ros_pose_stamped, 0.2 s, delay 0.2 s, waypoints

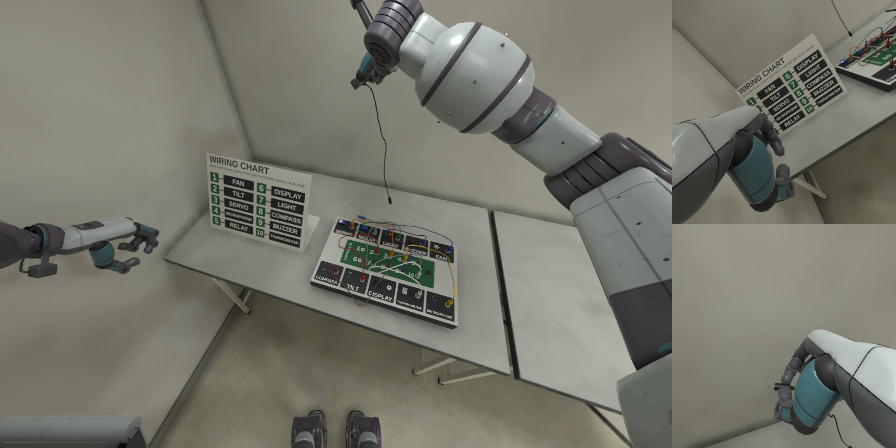R 857 -75 493, 47 46 -76, 70 -72 0, 0, tips 24 42 134, 27 68 136, 9 56 78. L 435 507 230, 0 0 -100, -94 33 0, 6, tips 24 -39 133, 27 -77 135, 9 -54 93. Base. Head 0 51. Camera 132 0 742, 63 0 -78, 0 -100 0
right_pose: {position: {x: 0.8566, y: -0.0748, z: 0.4934}, orientation: {x: -0.869, y: -0.351, z: -0.324, w: 0.131}}
right_gripper: {position: 0.0000}
right_thumb: {thumb_x: 0.0243, thumb_y: 0.0422, thumb_z: 0.1336}
right_index: {index_x: 0.0273, index_y: 0.0677, index_z: 0.1361}
right_middle: {middle_x: 0.0088, middle_y: 0.0565, middle_z: 0.0781}
left_pose: {position: {x: 0.4350, y: 0.5066, z: 0.2301}, orientation: {x: 0.577, y: -0.817, z: 0.000, w: 0.001}}
left_gripper: {position: 0.0061}
left_thumb: {thumb_x: 0.0240, thumb_y: -0.0393, thumb_z: 0.1332}
left_index: {index_x: 0.0267, index_y: -0.0772, index_z: 0.1353}
left_middle: {middle_x: 0.0088, middle_y: -0.0545, middle_z: 0.0931}
base: {forward: 0.0000, left: 0.0000, turn_left: 0.000}
head: {pan: 0.000, tilt: 0.888}

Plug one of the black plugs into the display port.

right_pose: {position: {x: 0.8566, y: -0.0750, z: 0.4928}, orientation: {x: -0.869, y: -0.351, z: -0.324, w: 0.131}}
right_gripper: {position: 0.0005}
right_thumb: {thumb_x: 0.0245, thumb_y: 0.0478, thumb_z: 0.1308}
right_index: {index_x: 0.0282, index_y: 0.0620, index_z: 0.1322}
right_middle: {middle_x: 0.0089, middle_y: 0.0565, middle_z: 0.0780}
left_pose: {position: {x: 0.4350, y: 0.5066, z: 0.2300}, orientation: {x: 0.577, y: -0.816, z: -0.001, w: -0.005}}
left_gripper: {position: 0.0064}
left_thumb: {thumb_x: 0.0239, thumb_y: -0.0384, thumb_z: 0.1329}
left_index: {index_x: 0.0264, index_y: -0.0778, index_z: 0.1361}
left_middle: {middle_x: 0.0088, middle_y: -0.0545, middle_z: 0.0932}
base: {forward: 0.0002, left: 0.0003, turn_left: 0.000}
head: {pan: -0.001, tilt: 0.885}
